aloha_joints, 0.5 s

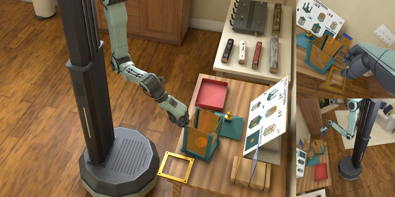R joints 46 -4 120 23 -82 -31, 448 -239 266, 5 1 -100, 98 -18 5, 24, tips 19 35 149, 30 78 150, 8 78 150, -13 48 80. Torso joints 809. Base. Camera 620 -1318 1517, -20 68 -71, 96 27 -1
[0.799, -0.073, 2.093, 0.396, -1.438, -0.546, 0.20, 0.019, 0.035, 0.149, 0.030, 0.078, 0.150, 0.008, 0.078, 0.150, -0.013, 0.048, 0.080, 0.809, 0.000, 0.000, 0.000]

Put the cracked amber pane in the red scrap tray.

[0.442, -0.084, 2.129, 0.122, -1.407, -0.178, 0.21, 0.020, 0.034, 0.149, 0.030, 0.078, 0.150, 0.008, 0.078, 0.150, -0.013, 0.048, 0.080, 0.809, 0.000, 0.000, 0.000]
